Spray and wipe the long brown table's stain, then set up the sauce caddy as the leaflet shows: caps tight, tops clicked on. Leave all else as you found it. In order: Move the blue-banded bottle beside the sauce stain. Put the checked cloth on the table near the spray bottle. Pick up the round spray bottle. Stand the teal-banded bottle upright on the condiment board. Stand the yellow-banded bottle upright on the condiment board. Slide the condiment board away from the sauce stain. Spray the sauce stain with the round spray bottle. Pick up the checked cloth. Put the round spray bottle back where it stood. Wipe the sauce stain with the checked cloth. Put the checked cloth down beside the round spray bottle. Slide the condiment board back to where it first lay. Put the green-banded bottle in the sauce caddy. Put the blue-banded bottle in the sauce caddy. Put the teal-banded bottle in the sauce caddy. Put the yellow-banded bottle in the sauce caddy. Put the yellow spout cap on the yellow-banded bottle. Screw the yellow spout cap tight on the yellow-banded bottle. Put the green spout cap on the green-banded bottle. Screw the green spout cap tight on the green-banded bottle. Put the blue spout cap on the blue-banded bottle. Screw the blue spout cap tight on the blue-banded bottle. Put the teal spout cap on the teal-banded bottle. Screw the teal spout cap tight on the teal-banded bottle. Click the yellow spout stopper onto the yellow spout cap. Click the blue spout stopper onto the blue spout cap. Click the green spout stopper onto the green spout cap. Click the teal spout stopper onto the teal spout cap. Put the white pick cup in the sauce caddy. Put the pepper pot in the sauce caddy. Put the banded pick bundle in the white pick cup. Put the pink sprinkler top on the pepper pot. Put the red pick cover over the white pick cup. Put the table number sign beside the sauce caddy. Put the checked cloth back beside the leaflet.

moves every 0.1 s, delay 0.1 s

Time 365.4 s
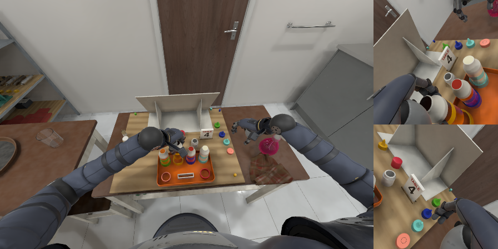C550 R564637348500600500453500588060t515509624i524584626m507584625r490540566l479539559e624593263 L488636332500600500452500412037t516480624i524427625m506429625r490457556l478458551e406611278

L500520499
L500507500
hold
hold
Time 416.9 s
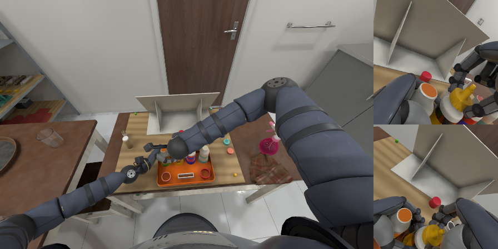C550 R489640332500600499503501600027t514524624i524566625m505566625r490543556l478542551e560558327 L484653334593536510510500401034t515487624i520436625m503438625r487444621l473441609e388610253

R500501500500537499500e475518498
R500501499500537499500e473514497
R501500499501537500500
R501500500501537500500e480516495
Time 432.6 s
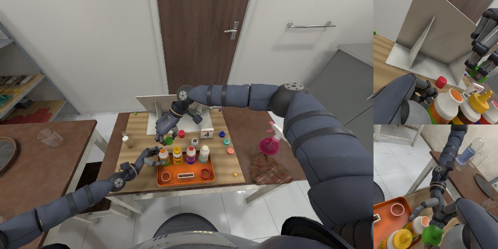C550 R477628335500600500419500441027t515525624i524567625m505567625r490543556l478542551e566561326 L470653330592535519521500402039t515483625i521429626m504429625r488431622l472410609e381605245

R490520492500490500500 Lt502471492i500517495m501511497l500502501
R498517498
hold
Li499517496l500499500
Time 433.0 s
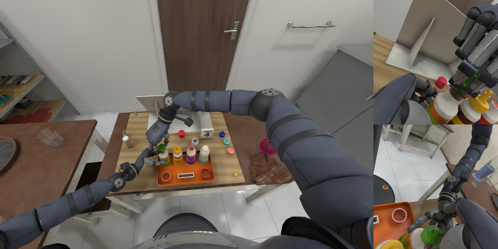C550 R471634330500600500432500427027t515525624i524567625m505567625r490543556l478542551e557566326 L470653330592535519521500402038t516483624i521429625m504429625r487431622l472412610e381605245

hold
Rt502528491m501486494
hold
R500501499
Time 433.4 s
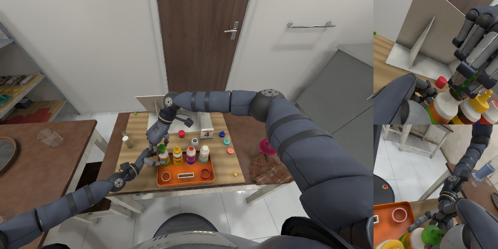C550 R471634330500600500432500427027t515524624i524567625m506567625r490543556l478542551e557566326 L470653330592535520521500402038t516483624i521429626m504429625r487431622l472412610e381605245

R500502497
R500504497
R500505498
R500506499
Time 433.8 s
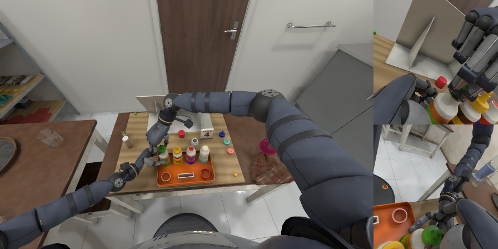C550 R471635330500600500432500427028t515524624i524566625m507567625r490543556l478542551e557567326 L470653330592535520521500402038t516483624i521429626m504429625r487431622l472412610e381605245

R500506500
R500506500
R500506500
R500504499 Lt501471493r501505498
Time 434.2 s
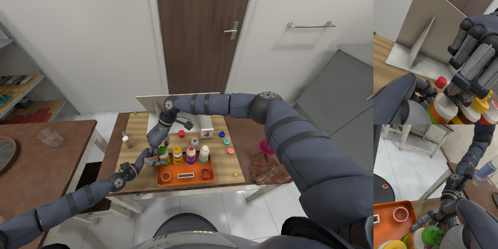C550 R471637330500600500432500427028t515524624i524566625m507567625r490543556l478542551e556569325 L470653330592535520521500402038t516483624i521429626m504429625r487431622l472412610e381605245

hold
R501501500
hold
hold
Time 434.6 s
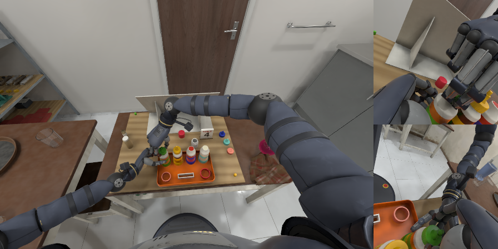C550 R471638330500600500432500427028t515524624i524566625m507567625r490543556l478542551e556569325 L470653330592535519521500402038t515483624i521429626m504429625r488431621l472412610e381605245

R500501500500521500500e516493501
R499501501500541500500
R501501501500542500500e524475502
R501501501500532501500e510472503
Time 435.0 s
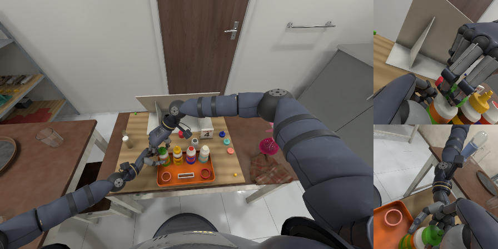C550 R471638330501600500410501456028t514524624i524566625m507567625r490543556l478542551e562566325 L470653330592535519521500402038t515483624i521429626m504429625r488431621l472412610e381605246

R500501501500525501500 Lr500504499
R499501501500523500500t504529491
R500501501500523500500e485463502
R501501500500522500500e484467501
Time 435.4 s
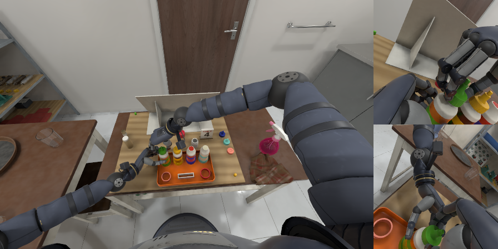C550 R471638330500600500400500493028t515524624i524566625m507567625r490543556l478542551e565554327 L470653330592535519521500402038t515482624i521429626m504429626r488431621l472412610e381605246

R501501499500519500500e496489500
R500501499500518500500
R500501500500519500500e517530499
R500501501500519500500e519539497
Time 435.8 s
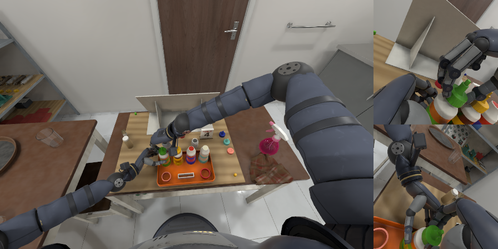C550 R471638330500600500402500521028t515524625i524566625m507567625r490543556l478542551e563548327 L470653330592535519521500402038t515483624i521429626m504429626r488431621l472412610e381605246

R501501501500520500500
R501501501500531500500
R500501501501544500500
R500501501501553500500e479535496
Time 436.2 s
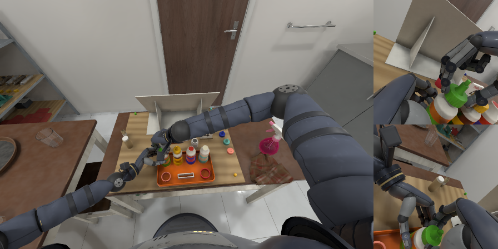C550 R471638330500600499418501557028t515524625i524566625m507567625r490543556l478542551e568562325 L470653330592535519521500402038t515483624i521429626m504429626r488431621l472412610e381605245

R501501501500557500500
R501501501500557499500e457527495
R501501500500557499500e452522493
R501501499501557499500t505530490m499487495e450518491
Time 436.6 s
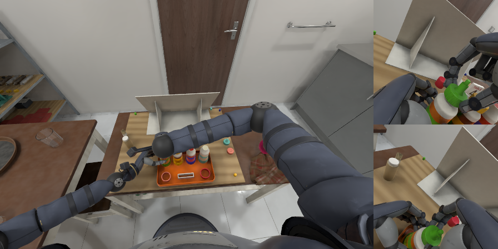C550 R472638330499600499485501599028t515523625i524566625m507567625r490543556l478542551e557576323 L470652330592535519521500402038t515483624i521429626m504429626r488431621l472412610e381605245

R501501499500557498500
R501501499499557498500e455515486
R501501499499557499500t504527491i498487496m500488495e456490493
R501501499500541499500t502513497i499494498m500495498e468480499
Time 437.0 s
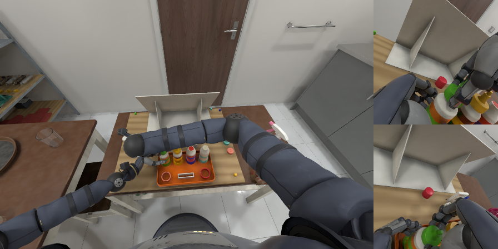C550 R472639330499600499563501577028t515524625i524566625m506566625r490543556l478542551e538583319 L470653330592535519521500402038t515483624i521429626m504429626r488431621l472412610e381605245

Rt500499500i500501500m500501500
R501501500499488499500t500498500i500502500m500502500e506498503
R501501500499462499500t501498500i500503500m500503500e524503506
R501500500500447500500t500497500i500504500m500504500e537503508
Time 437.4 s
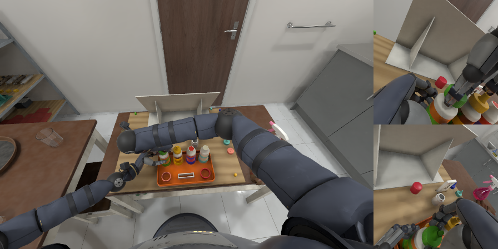C550 R472639330500600500571500571032t515521625i524568625m507568625r490543556l478542551e531578319 L470652330592535519521500402038t515483624i521429626m504429626r488431621l472412610e381605245

R500500500500443500500t500493499i500509500m500509500r500499502l500499501
R500500500500443500500t500495500r500498506l501498505e545486511
R500500500500443500500r500499504l500499504
R500499499500443500500i500502500r501497504l501498504
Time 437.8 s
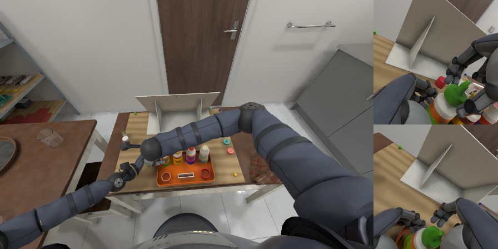C550 R472639330500600500496500600047t515515624i524576625m507577625r490542559l478540554e548576323 L470652330592535519521500402038t515483624i521429626m504429626r488431621l472412610e381605245

R500499499500443500500t500501500m500500501r501498504l501498503e542473505
R500500499499443500500l501499503
R499500499499443500500r500500502e522464503
R499499500499454501500r499500502l500500502
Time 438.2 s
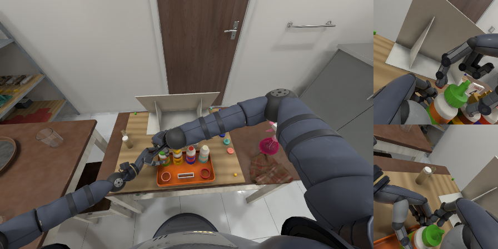C550 R471639330501600500423501564047t515515624i524577625m507578626r491540564l479539558e564566325 L470652330592535519521500402038t515483624i521429626m504429626r488431621l472412610e381605245

R499498501500469502500
R500499500499478501500l500500501
R500499500499481500500r500501501e485470502
R500499501500481500500e485474501
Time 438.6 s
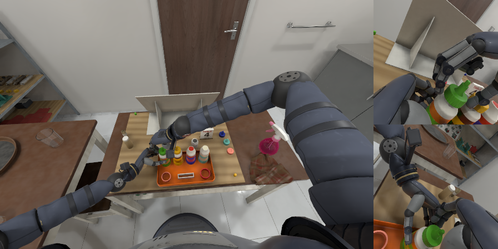C550 R471639330501600500403501523047t515515624i524577625m507577626r490539565l479539559e565553326 L470653330592535519521500402038t515483624i521429626m504429626r488431621l472412610e381605245

R499499501500481501500e494490500
R499499501500480501500e506516500
R500500500500478500500e515537498
R501500499500477500500e512543497
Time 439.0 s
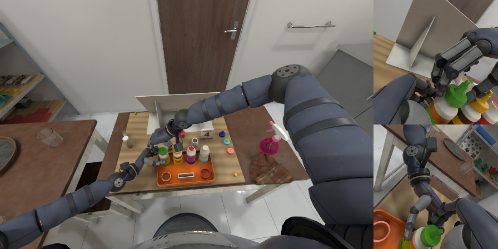C550 R471639330500600500400500494047t515515624i524577625m507577626r490540566l479539559e563550327 L470653330592535520521500402038t515483624i521429626m504429626r488431621l472412610e381605245

R501500499500476500500e507541495
R500500499500474500500e497538495
R500500499500463500500e485537494
R500501499500454500500
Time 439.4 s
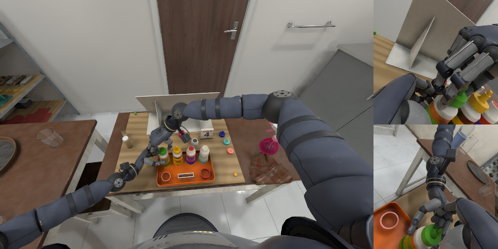C550 R471639330500600500410500457047t515515624i524577625m507577626r490540566l479539559e566567325 L470653330592535520521500402038t515483624i521429626m504429626r488431621l472412610e381605245

R500500499500467501500
R499499499500487500500
hold
Rt500504500i500496500m500495500 Lt500471492m500511496r501503500
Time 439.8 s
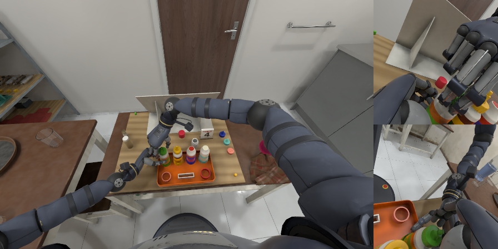C550 R471639329500600499432499427047t515515624i524577625m507577626r490540566l479539559e557574324 L470653330592535519521500402038t515483624i521429626m504429626r488431621l472412610e381605245

Rt500505500m500494500
Rt500505500i500496500m500494500
Rt500505500i500496500m500494500
Rt500504500i500496500m500494500
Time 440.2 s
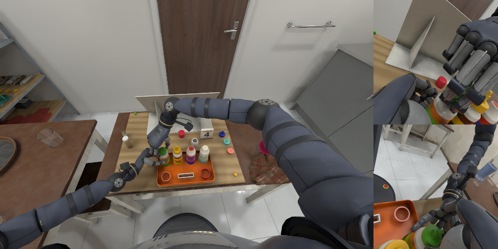C550 R471639330500600500432500427037t515520624i524573625m507571626r490540566l479539559e557574324 L470653330592535519521500402038t515483624i521429626m504429625r488431622l472412610e381605245

Rt500504500i500496501m500494500
Rt500499500i500496501m500499500
Ri500495500
Ri500493499m500500499
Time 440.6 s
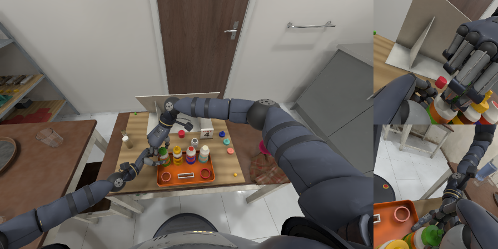C550 R471639330500600500432500427032t515521625i524568626m507568626r490540566l479539559e557574324 L470653330592535519521500402038t515483624i521429626m504429625r488431622l472412610e381605245

Rt500508499i499496499m500495499
Rt501519496i498491498m499490497r500500497l500501498
Rt502529492i498487496m499486495l501500497
Rt503527492r500500497l501501497
Rt502521495i499489497m500490496r500500497l501501497
Rr500500497
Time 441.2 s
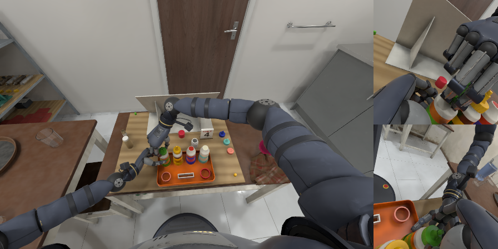C550 R471639330500600500432500427028t515523624i524566626m506566626r490540563l479539557e557574324 L470653330592535519521500402038t515483624i521429626m504429625r488431622l472412610e381605245

R500500500500504500500r500500497l500500498
R500500501500522500500r500500497l500500498
R500500501501541500500e532486501
R501500501501543500500t503522494m499489496r500501497l500501498e528475503
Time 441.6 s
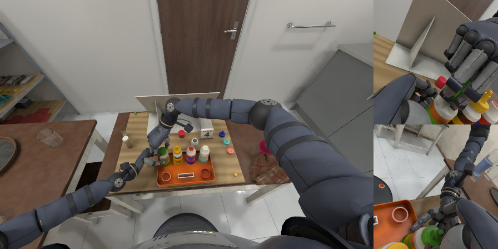C550 R471639330500600500423500436028t514523625i524566626m507566626r490540560l479540554e560574324 L470653330592535519521500402038t515483624i521429626m504429625r488431622l472412610e381605245

R501500501500536501500t503525493i497487496m499488495l500501498 Lt502471492r500504499
R500500501500532500500t504528491i497486495m499487494
R500500500500531500500i498485495r500501499l500501499e507487501
R500500500500531500500t503525492i498487495m500488495e509502498
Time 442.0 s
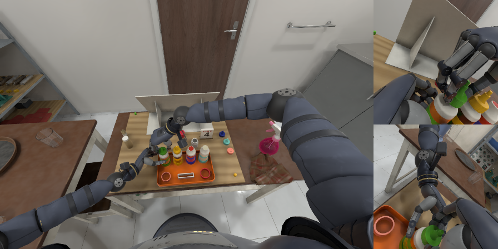C550 R471639330501600500401501488028t515523624i524566626m506565625r490541557l478541552e568564325 L470652330592535519521500402038t515482624i521429626m504429625r488431622l472412610e381605245

R501500500500531500500t502520495i498489497m500491497r499501499
R501500500500532500500i498489497r499502499
R500500500500537500500t502522494i499488497m499490496
R500500500500545500500
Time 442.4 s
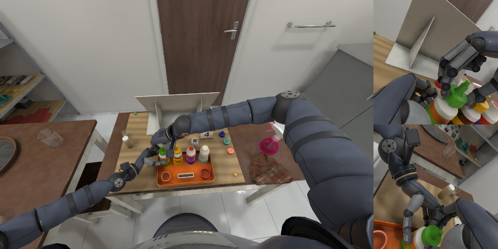C550 R471639330501600499405501533028t515523624i523567625m506565625r490542556l478542551e571568324 L470653330592535519521500402038t515483624i521429626m504429625r488431622l472412610e381605245

R500500501501551500500t502526492i498486496m500488495e480533494
R500500501501555500500t503529491i497485495m500487494
R500500500501557499500e457527494
R500500500500557499500i498485495
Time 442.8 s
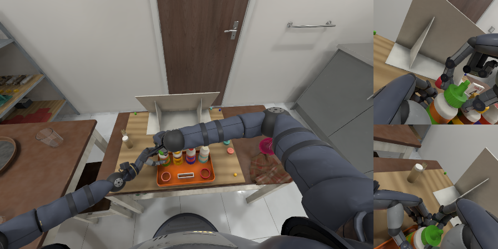C550 R471639330499600499450500587027t515523624i524566626m506565625r490543556l478542551e564581321 L470652330592535520521500402038t515483624i521429626m504429625r488431622l472412610e381605245

R500500500500557499500e450524487
R501500499500557499500e449518486
R500501498500555499500e451493496
R500501498500551499500e454466507
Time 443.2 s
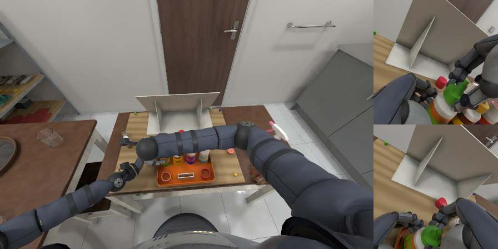C550 R472639331499600500531501595027t514523624i524566625m506565625r490543556l478542551e545591316 L470653330592535519521500402038t515482624i521429626m504429625r488431622l472412610e381605245

R500500499500546498500t503522494i498489497m500490497e461461507
R501499500499529498500t501508499i499496499m500497499e476475503
R500499500499511499500t500499500i500501500m500501500
Rt500498500i500502500m500502500
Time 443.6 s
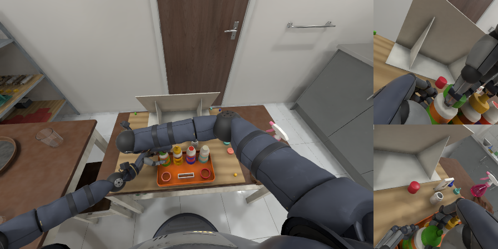C550 R472639330500600501581500559028t514522625i524566625m507565625r490543556l478542551e530579318 L470652330592535519521500402038t515482624i521429626m504429625r488431622l472412610e381605245

R501500499t501497500i500503500m500503500
Rt501497500i500504500m500504500
Rt501493500i500510500m500510500r500498504l501498503
Rt501496500r500499503l500499503
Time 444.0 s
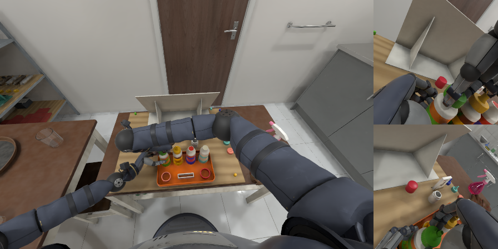C550 R472639330500600500582500558035t514519625i524569625m506569625r490543556l478542551e529579318 L470652330592535519521500402038t515483624i521429626m504429625r488431622l472412610e381605245

Rr500498507l501498505
Rt501501500r500499504l500499503
R500500500500496500500r500500504
R500500500500477500500r500500502l500500502e516499505
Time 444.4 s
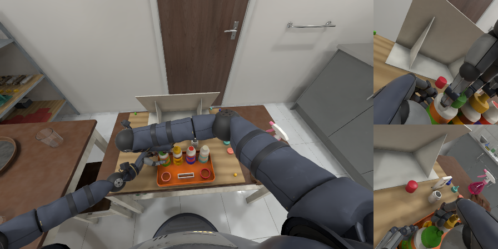C550 R472639330500600500582500558048t515515625i524578625m506578625r490541562l478540556e529579318 L470652330592535520521500402038t515483624i521429626m504429625r488431622l472412610e381605245

R500500501500456500500r500500502e531505507
R500500501500446500500r500500502e540501509
R500500500500444501500r500500502l501500502
R500500500500443501500
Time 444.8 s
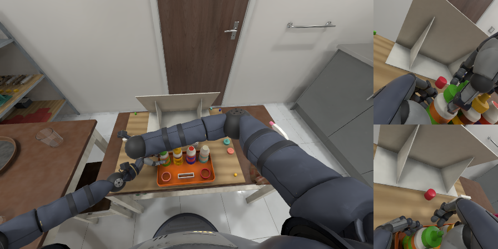C550 R472639330500600500541500591047t515516625i524578625m506578625r490541565l478540558e540579321 L470653330592535520521500402038t515483624i521429626m504429625r488431622l472412610e381605245

R499500500500443500500r500499501
R499499500500443500500
R500499500500444501500
R500500500499444501500e532470503
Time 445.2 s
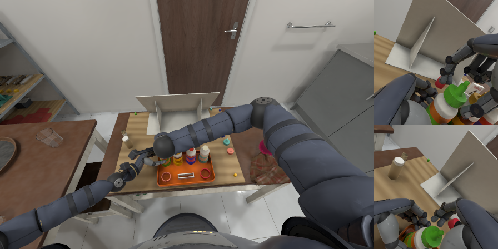C550 R471640330501600500459500591047t515516625i524578625m506578625r490540566l479539559e558571325 L470653330592535520521500402038t515483624i521429626m504429625r488431622l472412610e381605245

R500500499499446500500
R499498500500459501500
R499498501499473502500e496470503
R499499500499480501500
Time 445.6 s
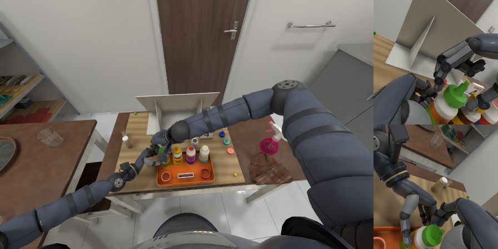C550 R471640330501600501408501539047t515516625i524578625m506578625r490540566l479540559e567558326 L470653330592535520521500402038t515483624i521429626m504429625r488431622l472412610e381605245

R500499500499482500500
R500500500500482500500e485479501
R499499502500482500500e495496500
R500500501500480500500
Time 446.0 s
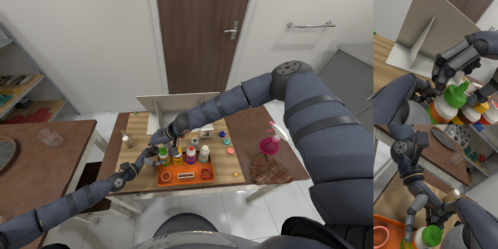C550 R471639330501600500401501515047t515516625i524578625m506578625r490540566l479540559e561547327 L470652330592535520521500402038t515483624i521429626m504429625r488431622l472412610e381605245

R500500499500478500500e516538498
R501500499500476501500
R501500500500476500500e507541495
R500500500500473500500e498539494
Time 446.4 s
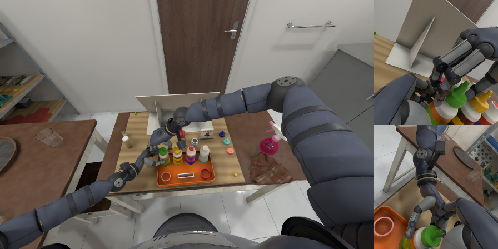C550 R471639330500600500402500480047t515516625i524578625m506578625r490540566l479540559e565559326 L470653330592535520521500402038t515483624i521429626m504429625r488431622l472412610e381605245

R500500499500462500500e483538494
R500500499500455500500t500505500i500495500m500495500
R500500498500470500500
R499499499500489500500t500505500i500495500m500495500
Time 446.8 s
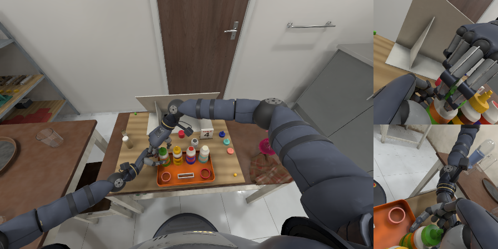C550 R471640330500600500425500434045t515517625i524577625m506577625r490540566l479540559e559574324 L470653330591535520521500402038t515483624i521429626m504429625r488431622l472412610e381605245

Rt500505500i500495500m500495500
Rt500505500i500495500m500495500
Rt500501500i500495500m500495500
Ri500495500m500495500
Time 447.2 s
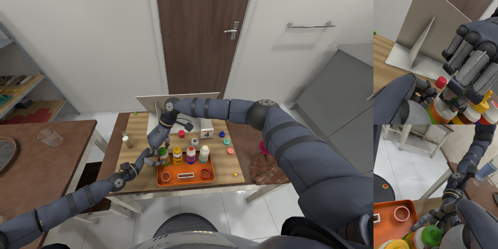C550 R471639330500600500432500427032t515522625i524570625m506569625r490540566l479540559e557574324 L470653330592535520521500402038t515483624i521429626m504429625r488431622l472412610e381605245

Rt500502500i500499500m500499500
Rt501515497i499495499m500496499r500500498l500500499
Rt502526493i498491497m499492496r500500497l500500497
Rt502531489i498486495m499488494
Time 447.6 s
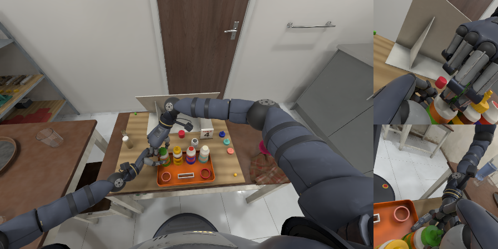C550 R471639330500600500432500427030t515523625i524568626m506567626r490540566l479540559e557574324 L470653330592535520521500402038t515483624i521429626m504429625r488431622l472412610e381605245

Rt503529490m499487494r500500497l501500497
Rt503529490i498484495m500486495r500500497
Ri498484496l501501498
Rr500500497l500501498
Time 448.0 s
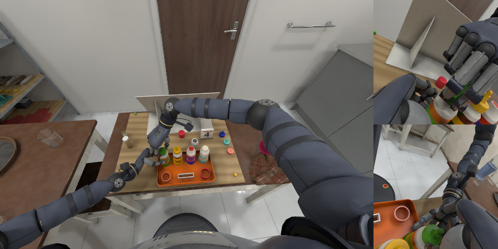C550 R471639330500600500432500427027t515525624i524568625m506567625r490540562l479540555e557574324 L470653330592535519521500402038t515483624i521429626m504429625r488431622l472412610e381605245

hold
Rr500501497l500500498
R500500500500505500500
R500500500500524500500r500501498l500501498
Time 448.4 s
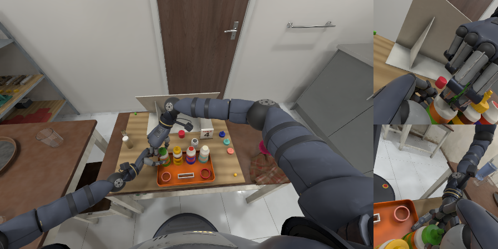C550 R471639330500600500431500428027t515525624i524567626m506567625r490540558l479541553e557574324 L470653330592535520521500402038t515483624i521429626m504429625r488431622l472412610e381605245

R500500500501541500500e531484502
R501500500501542500500
R501500500500535501500r500501499e515476503
R500500501499531501500
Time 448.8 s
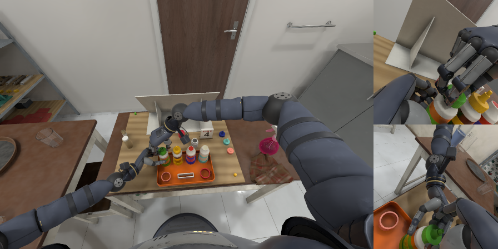C550 R471639330500600501404501472027t515525624i524567626m506567625r490541557l478542551e566568325 L470652330591535519521500402038t515483624i521429626m504429625r488431622l472412610e381605245

R500501500499530500500e506488501
R500501499500530500500r500501499e509509497
R500501500500531500500e510527493
R501501501500532500500
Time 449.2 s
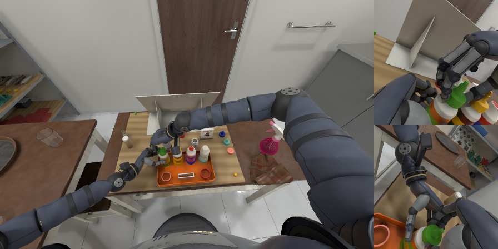C550 R471639330500600500401500515027t515525624i524567626m506567625r490542556l478542551e570564325 L470652330592535519521500402038t515483624i521429626m504429625r488431622l472412610e381605245

R501501501500538499500
R500501501500546499500
R500501501500552500500
R500501501501555500500e467530493
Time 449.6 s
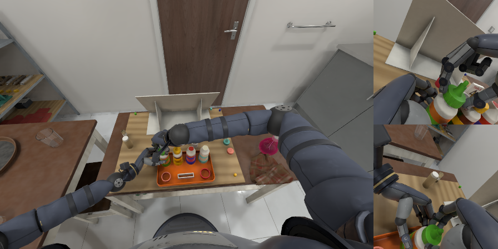C550 R471639330500600499426500568027t515525624i524567626m506567625r490542556l478542551e571577321 L470653330592535519521500402038t515482624i521429626m504429625r488431622l472412610e381605245

R501501501501557499500
R501501501500558499500e451525491
R501501500500557499500 Lt502472493i499518495
R501501499500554498500t505530490r499501500e451519485
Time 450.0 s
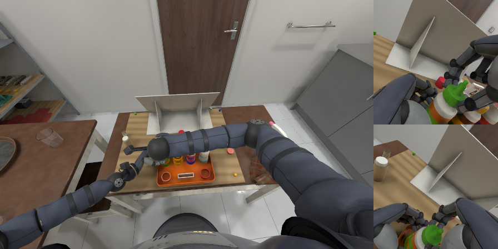C550 R471639330498600500489500599027t514525624i524567626m506566625r490542556l478542551e555590318 L470653331592535520521500402038t515482624i521429626m504429625r488431622l472412610e381605245

R501501498499552498500e453492497
R502501498499551499500e456462511
R502501499499548498500t510530490e460455511
R502500500499533498500t513530490m499485494e473472504
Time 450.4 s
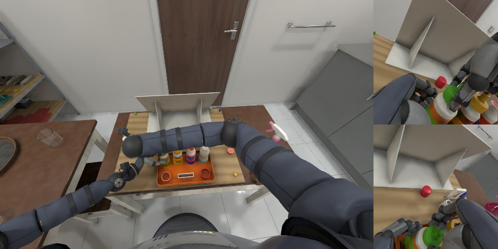C550 R472639330498600501567500574026t508525624i525566625m507567625r490543556l478542551e536586317 L470652330592535519520500402038t514482624i521429626m504429625r488431622l472412610e381605245

R502500499499515499500t515530490
R502500499t518530490
hold
Rt520530490
